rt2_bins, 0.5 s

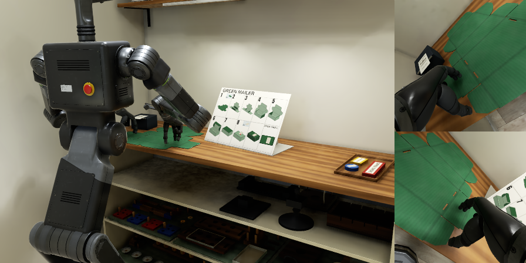R 454 -95 856, -11 -1 -99, 98 -15 -11, 82, tips 15 -1 124, 24 95 126, 7 97 125, -10 40 66, -21 39 59. L 522 205 857, -9 6 -99, -94 31 10, 83, tips 15 1 124, 24 -97 126, 6 -97 125, -10 -40 66, -22 -39 59. Base. Camera -1189 -927 1367, 89 37 -25, 38 -92 -3

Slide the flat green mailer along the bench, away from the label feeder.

0 179 97 127 130 136 116 32 128 128 128 128 128 128 128 127 128 128 128 128 128 128 128 186 133 126 130 135 142 32 128 128 128 128 128 128 128 128 128 128 128 128 128 128 128 128 128 128
